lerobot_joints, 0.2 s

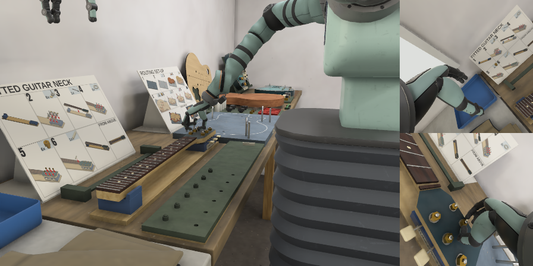R joints 73 67 -115 93 26 -17 91, 486 -328 48, 0 0 -100, 96 29 0, 8, tips 12 24 90, 15 54 92, 6 36 58. L joints 77 76 -54 110 101 -94 82, 501 254 389, 0 0 -100, -100 0 0, 70, tips 12 2 105, 18 -80 105, 3 -81 105. Torso joints 385. Base. Camera 77 774 329, 32 -92 -24, -94 -33 0
{"right_j1.pos": 73.1, "right_j2.pos": 67.5, "right_j3.pos": -115.1, "right_j4.pos": 93.0, "right_j5.pos": 25.9, "right_j6.pos": -16.9, "right_j7.pos": 90.7, "right_grip.pos": 10, "right_thumb_x.pos": 11.9, "right_thumb_y.pos": 24.2, "right_thumb_z.pos": 90.4, "right_index_x.pos": 15.0, "right_index_y.pos": 53.9, "right_index_z.pos": 91.5, "right_middle_x.pos": 5.7, "right_middle_y.pos": 36.3, "right_middle_z.pos": 57.9, "left_j1.pos": 77.5, "left_j2.pos": 75.5, "left_j3.pos": -54.2, "left_j4.pos": 110.1, "left_j5.pos": 101.3, "left_j6.pos": -94.3, "left_j7.pos": 81.8, "left_grip.pos": 87, "left_thumb_x.pos": 12.2, "left_thumb_y.pos": 2.0, "left_thumb_z.pos": 104.7, "left_index_x.pos": 17.5, "left_index_y.pos": -80.2, "left_index_z.pos": 105.3, "left_middle_x.pos": 3.4, "left_middle_y.pos": -80.6, "left_middle_z.pos": 105.4, "t1.pos": 385.0, "forward.pos": 0.0, "left.pos": 0.0, "turn_left.pos": 0.0}

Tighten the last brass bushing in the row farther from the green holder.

{"right_j1.pos": 73.4, "right_j2.pos": 67.5, "right_j3.pos": -115.5, "right_j4.pos": 93.0, "right_j5.pos": 25.9, "right_j6.pos": -16.4, "right_j7.pos": 90.3, "right_grip.pos": 9, "right_thumb_x.pos": 14.0, "right_thumb_y.pos": 25.0, "right_thumb_z.pos": 90.4, "right_index_x.pos": 14.9, "right_index_y.pos": 54.6, "right_index_z.pos": 91.6, "right_middle_x.pos": 4.7, "right_middle_y.pos": 36.3, "right_middle_z.pos": 61.9, "left_j1.pos": 77.5, "left_j2.pos": 75.5, "left_j3.pos": -54.2, "left_j4.pos": 110.1, "left_j5.pos": 101.3, "left_j6.pos": -94.3, "left_j7.pos": 81.8, "left_grip.pos": 87, "left_thumb_x.pos": 12.3, "left_thumb_y.pos": 2.0, "left_thumb_z.pos": 104.8, "left_index_x.pos": 17.5, "left_index_y.pos": -80.3, "left_index_z.pos": 105.3, "left_middle_x.pos": 3.4, "left_middle_y.pos": -80.8, "left_middle_z.pos": 105.4, "t1.pos": 385.0, "forward.pos": 0.0, "left.pos": 0.1, "turn_left.pos": 0.0}
